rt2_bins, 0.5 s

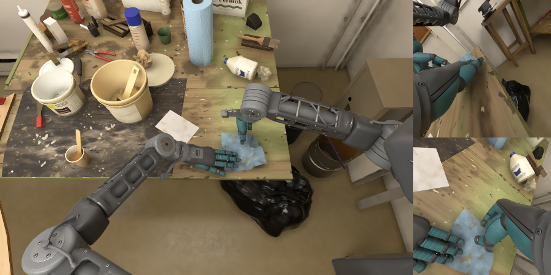R 512 74 843, -42 5 -90, 90 -9 -43, 15, tips 15 25 124, 16 67 125, 6 43 74, -10 40 66. L 451 194 766, 8 -21 -97, 16 97 -20, 30, tips 56 -104 74, 27 -144 97, 4 -154 101, -17 -143 100. Base. Camera 145 215 1587, 46 -3 -89, -13 -99 -4

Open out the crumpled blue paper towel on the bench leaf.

0 126 128 128 128 128 128 245 127 133 128 128 121 128 128 128 128 128 128 128 128 128 128 128 128 128 215 128 128 128 128 128 128 128 128 128 128 128 128 128 128 128
